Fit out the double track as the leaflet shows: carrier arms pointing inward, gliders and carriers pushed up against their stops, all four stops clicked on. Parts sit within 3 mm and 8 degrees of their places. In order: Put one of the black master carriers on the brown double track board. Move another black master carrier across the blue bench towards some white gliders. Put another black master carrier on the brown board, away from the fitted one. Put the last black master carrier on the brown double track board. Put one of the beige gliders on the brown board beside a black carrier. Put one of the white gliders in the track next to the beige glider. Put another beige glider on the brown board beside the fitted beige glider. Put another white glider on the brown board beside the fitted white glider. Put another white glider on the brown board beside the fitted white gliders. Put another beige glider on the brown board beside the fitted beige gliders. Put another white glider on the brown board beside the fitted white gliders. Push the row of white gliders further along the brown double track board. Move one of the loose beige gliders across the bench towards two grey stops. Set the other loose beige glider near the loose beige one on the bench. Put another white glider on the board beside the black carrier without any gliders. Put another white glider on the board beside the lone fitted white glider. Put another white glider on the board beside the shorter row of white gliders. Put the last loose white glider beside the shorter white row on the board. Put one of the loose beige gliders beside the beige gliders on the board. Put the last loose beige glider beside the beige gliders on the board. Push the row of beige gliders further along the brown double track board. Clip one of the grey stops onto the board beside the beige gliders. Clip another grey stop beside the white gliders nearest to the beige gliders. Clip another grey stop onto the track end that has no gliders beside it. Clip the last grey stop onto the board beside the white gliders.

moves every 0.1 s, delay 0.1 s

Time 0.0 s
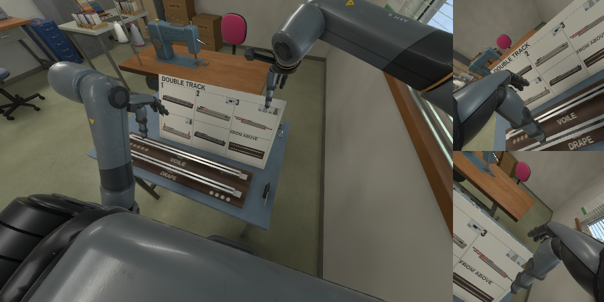C554 R538577370501600501530499595096t517487622i529606624m506607625r482607621e598534284 L437590348501600498473499404096t517513622i529394623m506393625r482393621e423616276

hold
R500498500 L500498500
R500493500e500493500 L500493500e500493500
R500485500e500485500 L500486500e500485499
R500479499e500479500 L500479499e500479500
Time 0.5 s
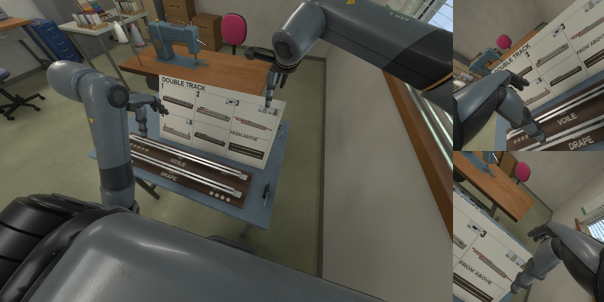C554 R538576370501600501530499595096t517487622i529606624m506607625r482607621e598535284 L437590348501600498473499404096t517513622i529394623m506393625r482393621e423616276

R500474499e500477500 L500474499e500477504
R500473500e499476500 L500473500e498476505
R500477500e500478500 L500477500e498478502
R500480500e500480500 L500479500e499479500
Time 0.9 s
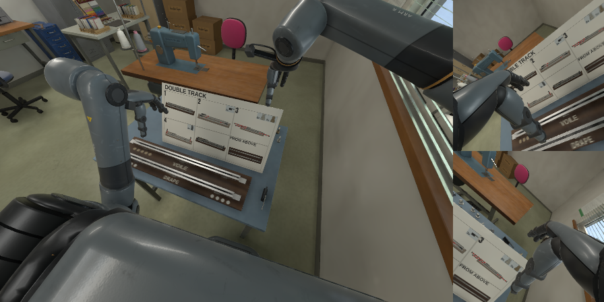C554 R538575370501600501530499595096t517487622i529606624m506607625r482607621e598534284 L437588348501600498473499404096t517513622i529394623m506393625r482393621e423616278

R500480500e500480500 L500480500e500480499
R500479500e500479500 L500480500e501480499
R500479500e500479500 L500479500e500479500
R500479500e500479500 L500478500e500479500
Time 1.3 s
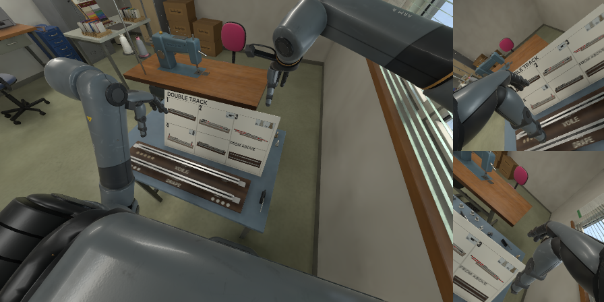C554 R538575370501600501530499595096t517487622i529606624m506607625r482607621e598533284 L437588348501600498473499404096t517513622i529394623m506393625r482393621e423615278

R499479500e500479500 L500479500e500479500
R499480499e500480500 L500481499e502481499
R500482499e500480500 L500482499e502481497
R501486500e501482500 L500486500e501482494
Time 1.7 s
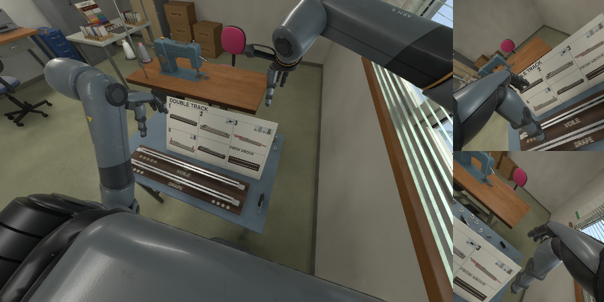C554 R537575370501600501530499595096t517487622i529606624m506607625r482607621e598535284 L437589348501600498473499404096t517513622i529394623m506393625r482393621e423616278

R501493500 L500493500e500489495
R500498500
hold
hold
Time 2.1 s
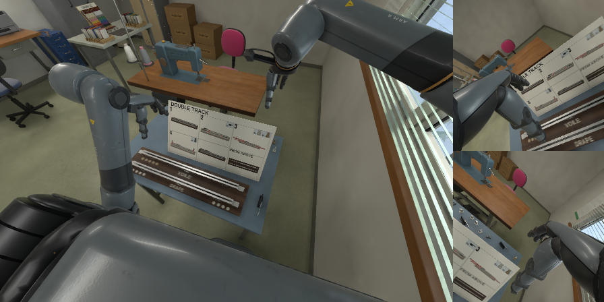C554 R538577370501600501530499595096t517487622i529606623m506607625r482607621e598534284 L437591348501600498473499404096t517513622i529394623m506393625r482393621e423616276

hold
hold
B500500507
L500499500 B499500523
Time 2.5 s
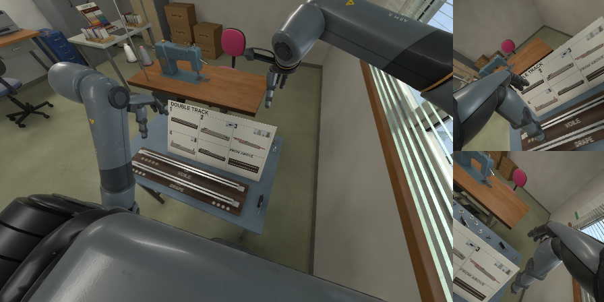C554 R538576370501600501530499595096t517487622i529606623m506607625r482607621e598534284 L437590348501600498473499404096t517513622i529394623m506393625r482393621e423616276

R499500500 B498500541
R496500500 L497500500 B497500552
B498500549
B499500535
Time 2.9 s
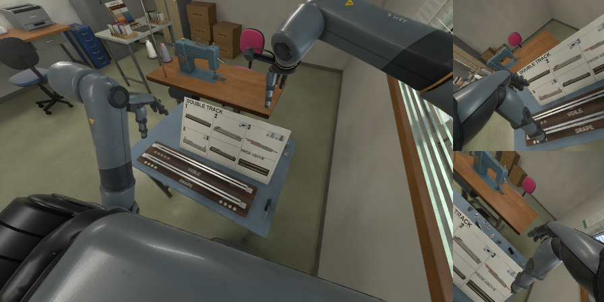C554 R537577370501600501530499596096t517487622i529606623m506607625r482607621e599534282 L437590348500600498473498404096t517513622i529394623m506393625r482393621e424616278

B499500515
R506500500 L505499500 B499500502
B500500499
B500500501
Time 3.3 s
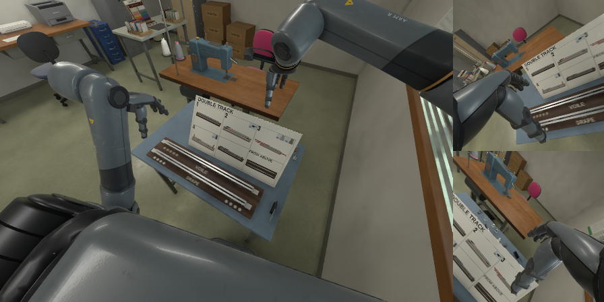C554 R538576370501600501530499595096t517487622i529606623m506607625r482607621e597534285 L437590348501600498473499404096t517513622i529394623m506393625r482393621e423616276

B500500505
B500500508
B500500510
B499500511
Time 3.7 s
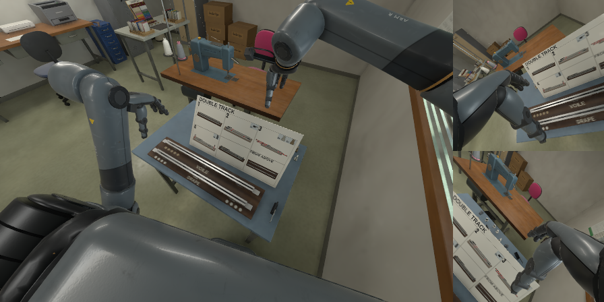C554 R538576370501600501530499595096t517487622i529606623m506607625r482607621e598534284 L437590348501600498473499404096t517513622i529394623m506393625r482393621e424616276

B499500511
B500500512
B500500513
B499500515
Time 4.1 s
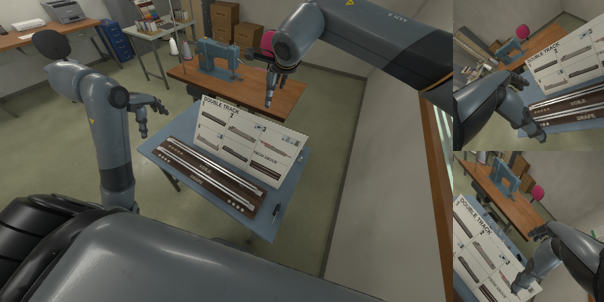C554 R537576370501600501530499595096t517487622i529606623m506607625r482607621e598534284 L437590348501600498473499404096t517513622i529394623m506393625r482393621e423616277

R500500500 B499500516
B499500516
B499500516
B499500517
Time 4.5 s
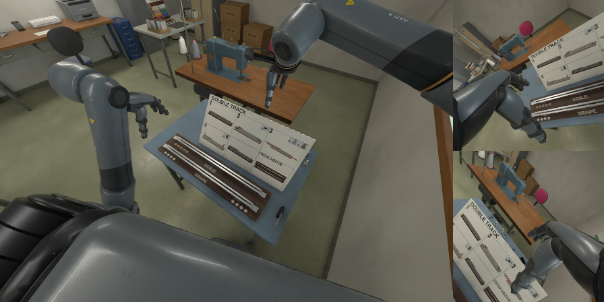C554 R538576370501600501530499595096t517487622i529606623m506607625r482607621e598534284 L437590348501600498473499404096t517513622i529394623m506393625r482393621e423616277

B499500518
B499500518
B500500518
B500500518
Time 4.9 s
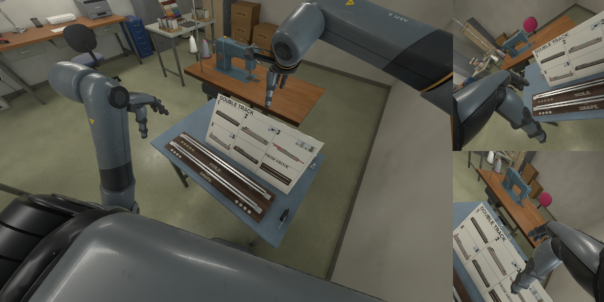C554 R538576370501600501530499595096t517487622i529606623m506607625r482607621e598534284 L437590348501600498473499404096t517513622i529394623m506393625r482393621e423616276

B499500518
B499500517
B499500516
B499500516
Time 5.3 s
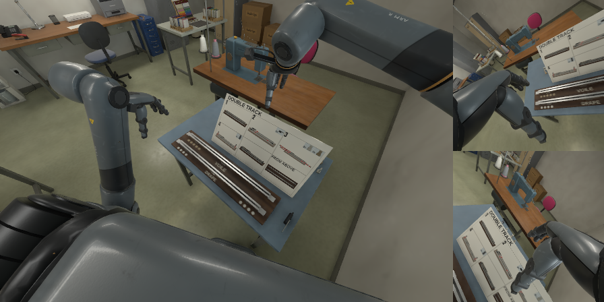C554 R538576370501600501530499595096t517487622i529606623m506607625r482607621e598534284 L437590348501600498473499404096t517513622i529394623m506393625r482393621e423616277

B499500516
B499500515
B499500514
B500500513
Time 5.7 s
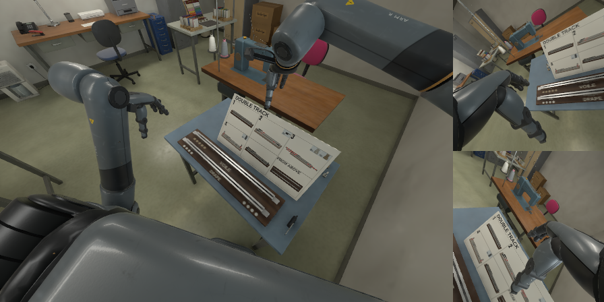C554 R538576370501600501530499595096t517487622i529606623m506607625r482607621e598534284 L437590348501600498473499404096t517513622i529394623m506393625r482393621e423616276

B500500512
B500500510
B499500509
B499500508
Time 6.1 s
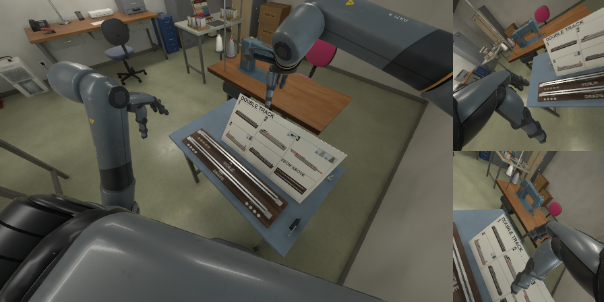C554 R538577370501600501530499595096t517487622i529606623m506607625r482607621e598534284 L437590348501600498473499404096t517513622i529394623m506393625r482393621e423616276

B500500507
B500500505
B500500503
B500500502
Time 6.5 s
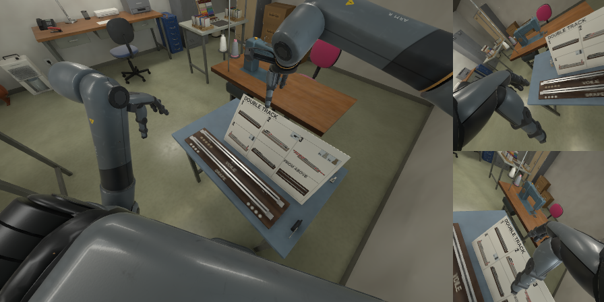C554 R538576370501600501530499595096t517487622i529606623m506607625r482607621e598534284 L437590348501600498473499404096t517513622i529394623m506393625r482393621e423616276

hold
hold
hold
hold
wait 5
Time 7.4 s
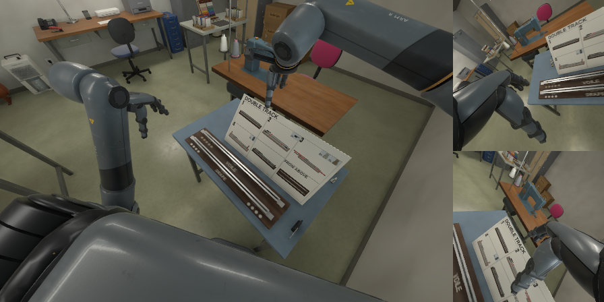C554 R538576370501600501530499595096t517487622i529606623m506607625r482607621e598534284 L437590348501600498473499404096t517513622i529394623m506393625r482393621e423616276

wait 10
B500500501
B499500503
B499500504
hold
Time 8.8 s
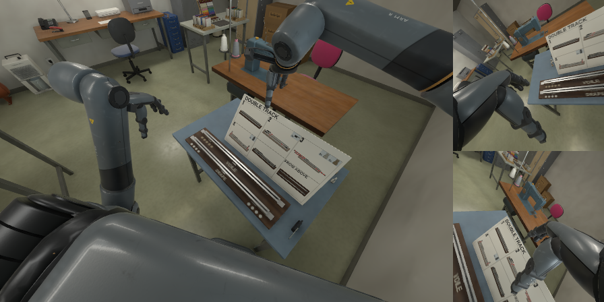C554 R538577370501600501530499595096t517487622i529606623m506607625r482607621e598534284 L437590348501600498473499404096t517513622i529394623m506393625r482393621e423616276

hold
hold
hold
hold
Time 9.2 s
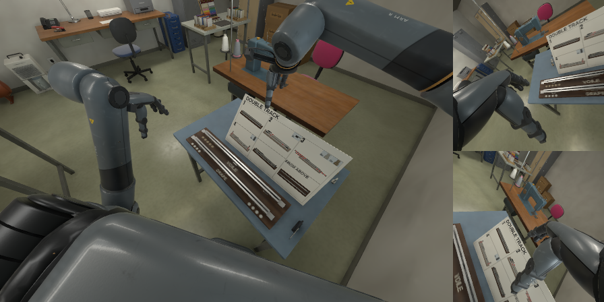C554 R538576370501600501530499595096t517487622i529606623m506607625r482607621e598534284 L437590348501600498473499404096t517513622i529394623m506393625r482393621e423616276

hold
hold
hold
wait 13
B498500501
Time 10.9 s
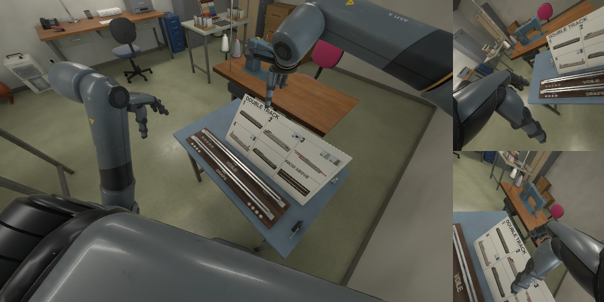C554 R538576370501600501530499595096t517487622i529606623m506607625r482607621e598534284 L437590348501600498473499404096t517513622i529394623m506393625r482393621e423616276

B489500507
B474500518
B460499528
R495495492 L496497492 B455499533
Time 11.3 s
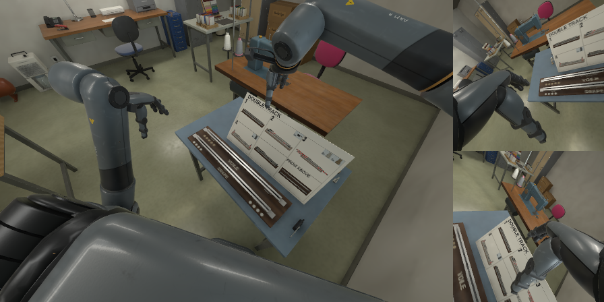C554 R537577369501600500530500595096t517487622i529606623m506607625r482607621e597534282 L437591347500600498473498404096t517513622i529394623m506393625r482393621e422615274

B459499529
B470499520
R505504505 B487500509
B499500507
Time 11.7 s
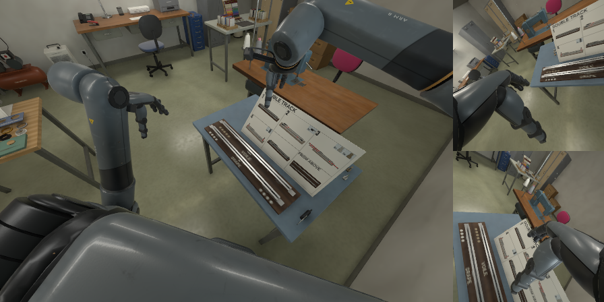C553 R538575371502600502530498595096t517487622i529606623m506607625r482607621e599534287 L437590349501600499473500404096t517513622i529394623m506393625r482393621e425616279

B502500519
R500501503 L500501502 B501500538
R494496496 B500500554
L493499495 B500500564
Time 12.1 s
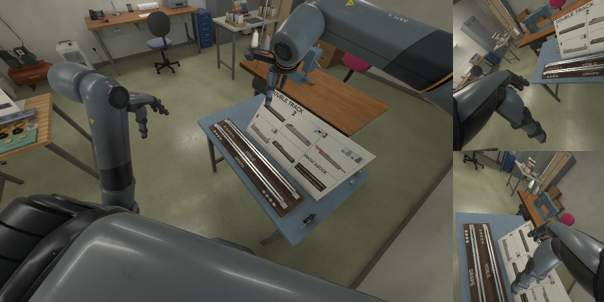C554 R537577370501600500530500595096t517487622i529606623m506607625r482607621e596534283 L437590348500600498473498404096t517513622i529394623m506393625r482393621e421615274

R496499499 B499500571
B500500574
L502500501 B500500572
B500500567
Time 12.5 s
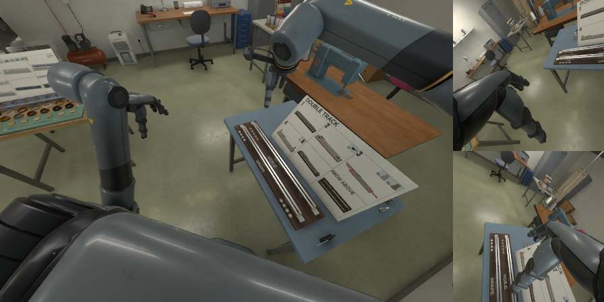C554 R537576370501600501530499596096t517487622i529606623m506607625r482607621e598534285 L437590348501600498473499404096t517513622i529394623m506393625r482393621e423616276

B500500559
B500500549
B500500536
R503500500 L503499501 B500500521
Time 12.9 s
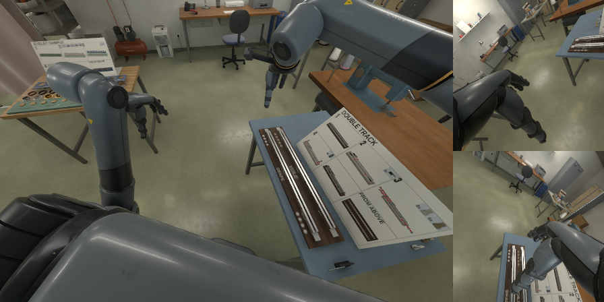C554 R537576370502600501530499595096t517487622i529606623m506607625r482607621e598534285 L437590348501600498473499404096t517513622i529394623m506393625r482393621e424616276

R504500499 L504499501 B502500506
R504500499 B507500498
L502500500 B516500494
B527500493
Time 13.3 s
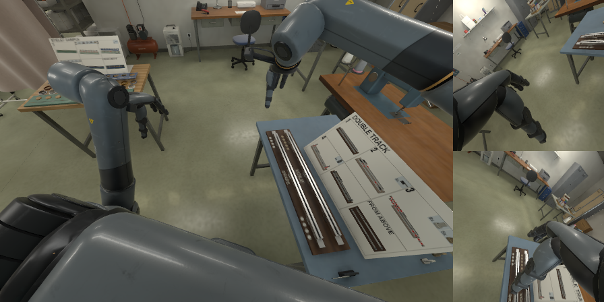C554 R538576370501600501530499595096t517487622i529606623m506607625r482607621e599534286 L437590348501600499473499404096t517513622i529394623m506393625r482393621e424616278

B537499492
B545499490
B551499489
B558499489
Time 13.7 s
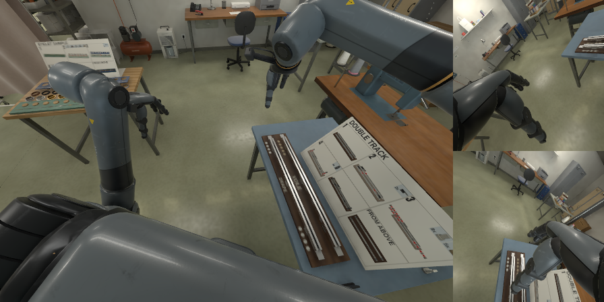C554 R538576370501600501530499595096t517487622i529606623m506607625r482607621e598534284 L437590348501600499473499404096t517513622i529394623m506393625r482393621e423616276

R500500500 B562499488
B566499487
B567499486
B567499486
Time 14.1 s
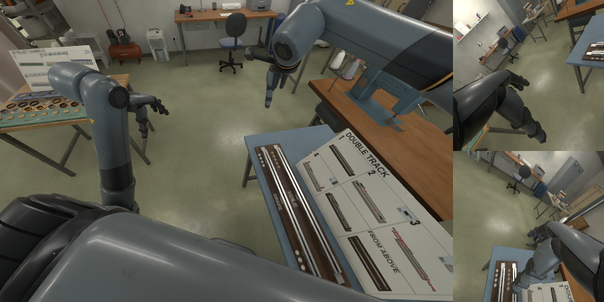C554 R538576370501600501530499595096t517487622i529606623m506607625r482607621e598534285 L437590348501600499473499404096t517513622i529394623m506393625r482393621e423616277

B565499486
B561499487
B557499488
B551499490
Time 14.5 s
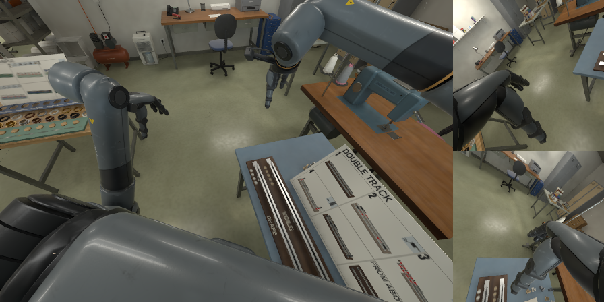C554 R538577370501600501530499595096t517487622i529606623m506607625r482607621e598534284 L437590348501600498473498404096t517513622i529394623m506393625r482393621e423616276

B544500492
B536500494
B526500495
B517500495
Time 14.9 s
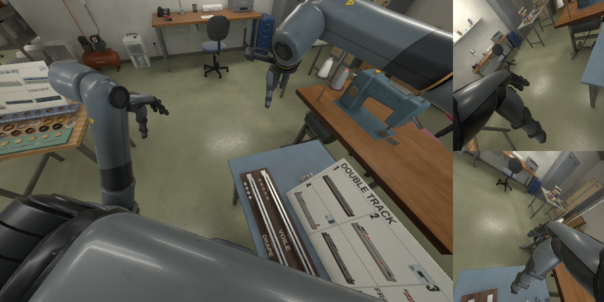C554 R537577370501600500530499595096t517487622i529606623m506607625r482607621e597534283 L437591348500600498473498404096t517513622i529394623m506393625r482393621e423616275

hold
B503500494
B504500486
B508500475
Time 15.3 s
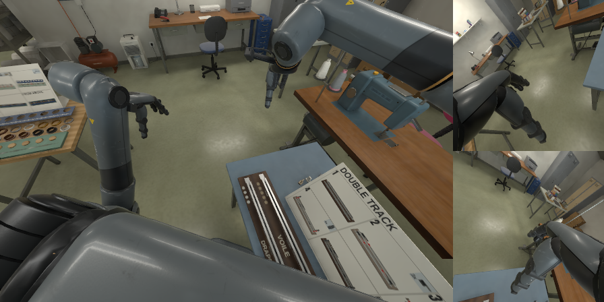C554 R538576370501600501530499595096t517487622i529606623m506607625r482607621e598534284 L437590348501600498473498404096t517513622i529394623m506393625r482393621e423616276

R503502502 B512499465
B516499456
L503500502 B519499449
R502500500 B521499443
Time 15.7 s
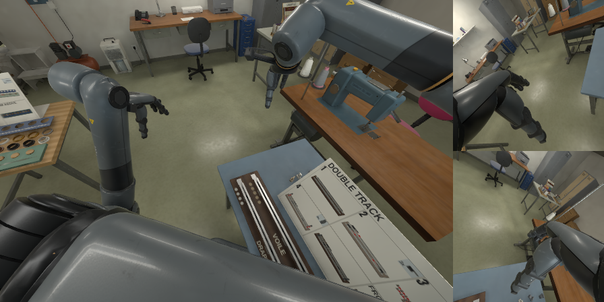C554 R538576370501600501530499595096t517487622i529606623m506607625r482607621e598534284 L437590348501600498473499404096t517513622i529394623m506393625r482393621e423616276

R501499499 B523499437
B526498431
L502500500 B528498425
B529498422
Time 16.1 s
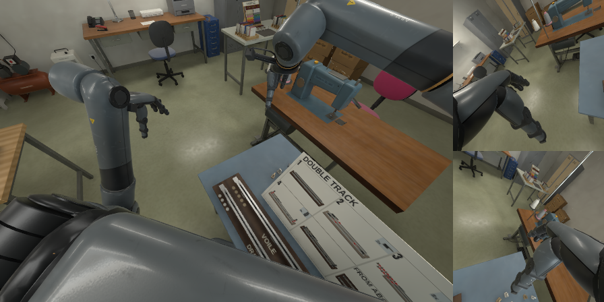C554 R538576370501600501530499595096t517487622i529606623m506607625r482607621e601534283 L438590348501600498473499404096t517513622i529394623m506393625r482393621e426616280

B530498421
B530498419
B530497419
B530497420
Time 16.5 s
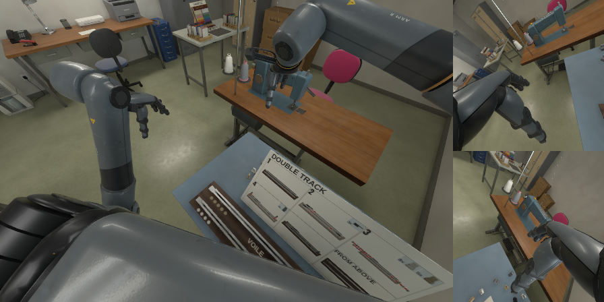C554 R538577370501600501530499595096t517487622i529606623m506607625r482607621e598534284 L438590348501600498473498404096t517513622i529394623m506393625r482393621e423616276

B529498424
B527498430
B525498433
B522498438
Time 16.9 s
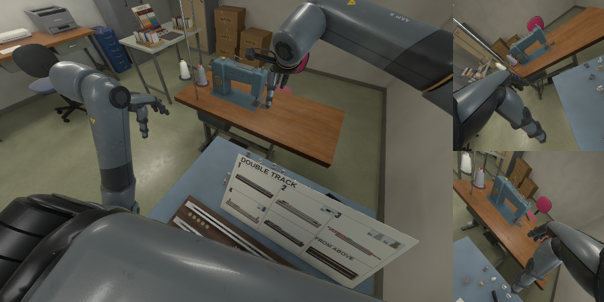C554 R538577370501600501530499595096t517487622i529606623m506607625r482607621e600534282 L438590348501600498473498404096t517513622i529394623m506393625r482393621e425616279

L499499498 B520498445
B517499454
B515499463
L498500499 B511499471
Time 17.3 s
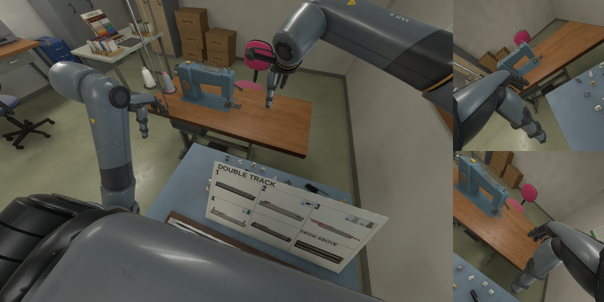C554 R538576370501600501530499595096t517487622i529606623m506607625r482607621e598534284 L437590348500600498473498404096t517513622i529394623m506393625r482393621e423616276

R498500500 B507499479
R498499499 B504499489
L498499498
R498499499
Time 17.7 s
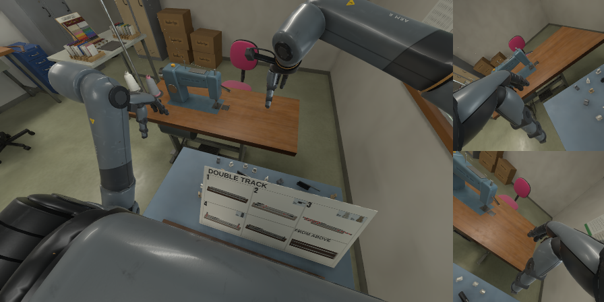C554 R538577370501600501530499595096t517487622i529606623m506607625r482607621e598534284 L437590348500600498473498404096t517513622i529394623m506393625r482393621e423616276

hold
hold
hold
B500500500
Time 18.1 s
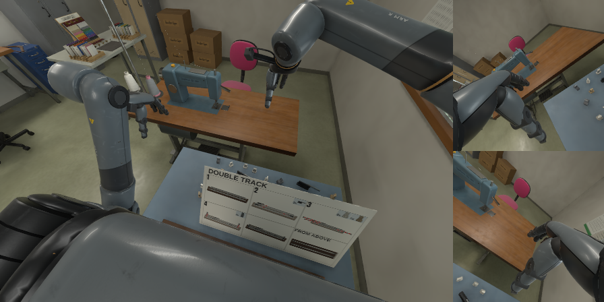C554 R538576370501600501530499595096t517487622i529606623m506607625r482607621e598534284 L437590348501600498473499404096t517513622i529394623m506393625r482393621e423616276

hold
Lr501511501
Lr504542495
Lr505563468
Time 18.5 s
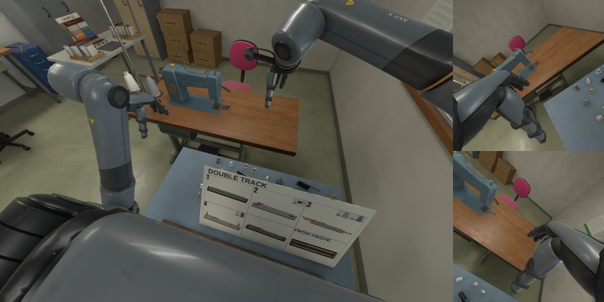C554 R538576370501600501530499595096t517487622i529606623m506607625r482607621e598534284 L437590348501600498473499404096t517513622i529394623m506393625r482395621e423616276

Lr504552450
Lr501525456
hold
Lr500501493
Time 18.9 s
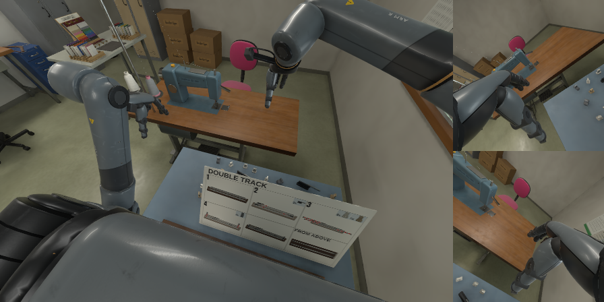C554 R538576370501600501530499595096t517487622i529606623m506607625r482607621e598534284 L437590348501600498473499404096t517513622i529394623m506393625r487460576e423616276

Lr500499496
L501500501r500499496
L503498504501500500500
L506496510504500499500e495497502
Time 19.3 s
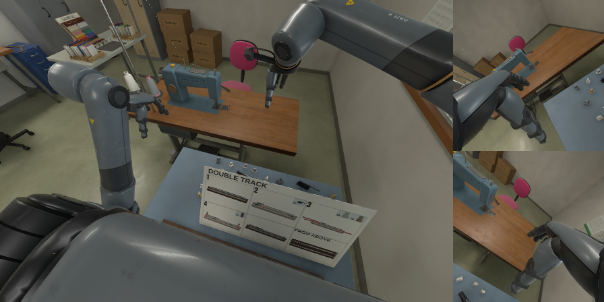C554 R538576370501600501530499595096t517487622i529606623m506607625r482607621e598534284 L437590348501600498473499404096t517513622i529394623m506393625r487460568e423616276

L511494516506499498500e491495502
L516492522508499497500e488494504
L522489527510500496500e486492506
L528489531511500495500e484490507
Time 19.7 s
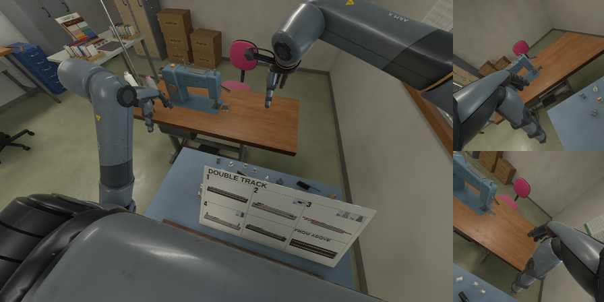C554 R538576370501600501530499595096t517487622i529606623m506607625r482607621e598534284 L443587357504600508474509404096t517513622i529394623m506393625r487460566e418612279

L533489532513501493500e483488506
L537489533514502492500e481486506
L541490531514503491500e479483507
L545494528513505489500e478481507
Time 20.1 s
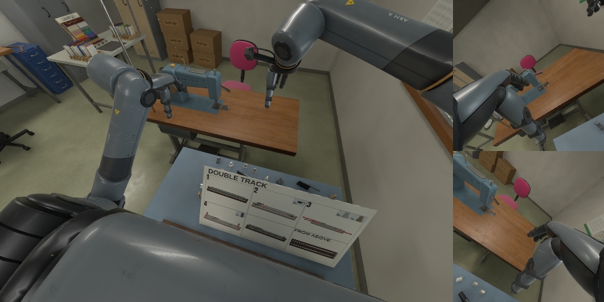C554 R538576370501600501530499595096t517487622i529606623m506607625r482607621e598534284 L456583369512597523474525407096t517513622i529394623m506393625r487460566e412608282

L546499524512507488500e477479506
L545504519510508487500e477477506
L544510514508508486500e478475506
L541519509505508487500e478471507
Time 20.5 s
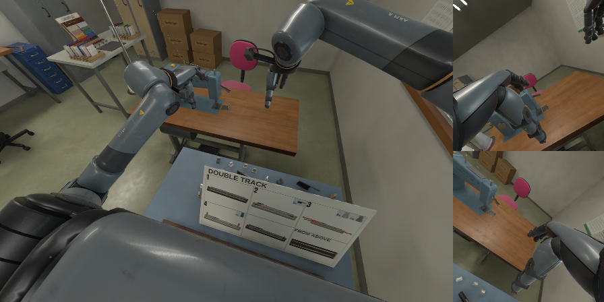C554 R538576370501600501530499595096t517487622i529606623m506607625r482607621e598534284 L476582380529589536472544415096t517513622i529394623m506393625r487460566e403599286

L533530503502506491500e480469508
L524539498500503495500e484471508
L515543494499502498500e487473507
L508545490498502500500e489474506
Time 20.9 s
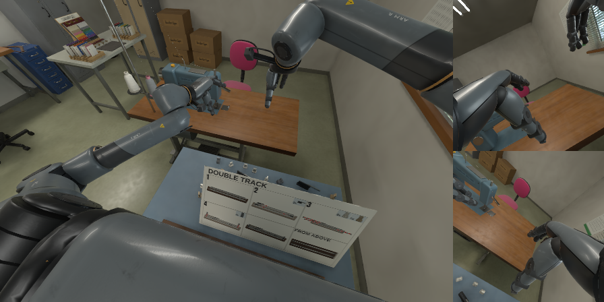C554 R538576370501600501530499595096t517487622i529606623m506607625r482607621e598534284 L490593383542583537471551419096t517513622i529394623m506393625r487460566e394586289

L502545487496502502500e490476505
L496545486495502503500e491477504
L491542485495503503500e492478502
L488538484495503503500e493480501
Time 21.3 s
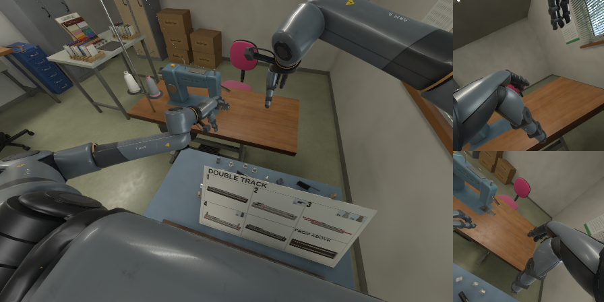C554 R538576370501600501530499595096t517487622i529606623m506607625r482607621e598534284 L492613377541586531468546417096t517513622i529394623m506393625r487460566e390576292

L487533485495502503500e494484500
L488527487495502502500e496488500
L490519491496501502500e497490500
L493512494497501501500e498493500
